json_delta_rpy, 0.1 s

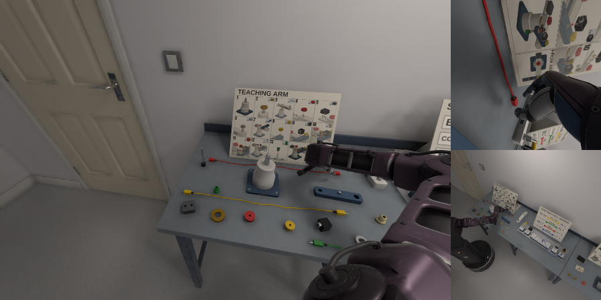R 325 -634 41, -45 -54 -71, 76 -64 0, 15, tips 13 20 104, 13 59 105, 6 36 62, -8 34 55, -18 33 50. Base. Head -30 38. Camera 124 -47 505, 68 -40 -62, -51 -86 0

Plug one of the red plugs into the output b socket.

{"arm": {"position": {"x": -0.6, "y": -5.4, "z": -2.6}}}
